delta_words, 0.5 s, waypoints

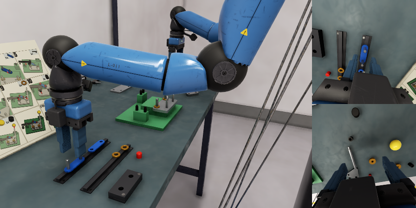R 103 258 1190, 0 100 0, 42 0 91, 94. L -190 320 502, 0 100 0, -92 0 40, 34. Base. Camera 379, 1 37 93, 100 -3 0

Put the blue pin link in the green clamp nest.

L right 3 down 39 away 1 tipaway 0
